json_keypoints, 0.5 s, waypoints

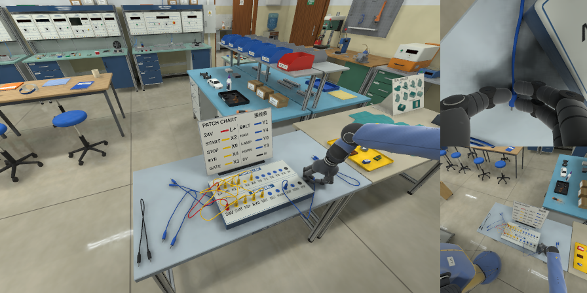R 766 -530 7, 21 3 -98, 41 91 11, 3, tips 0 -15 159, 15 9 159, -15 13 161. Base. Head -2 38. Camera 142 -12 752, 78 -2 -62, -3 -100 -1
{"arm": {"points": [740.6, -532.6, 123.8, 761.4, -539.9, 5.3, 770.7, -519.2, 7.9], "thumb": [0.0, -14.5, 158.9], "index": [15.2, 9.1, 159.5], "middle": [-15.2, 12.5, 161.0]}, "base": [0.0, 0.0, 0.000], "head": [-0.034, 0.665]}

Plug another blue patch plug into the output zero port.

{"arm": {"points": [781.0, -471.2, 289.4, 800.9, -482.3, 171.1, 812.9, -466.5, 173.4], "thumb": [0.0, 0.3, 149.7], "index": [15.2, -1.0, 153.4], "middle": [-15.2, -1.6, 152.9]}}
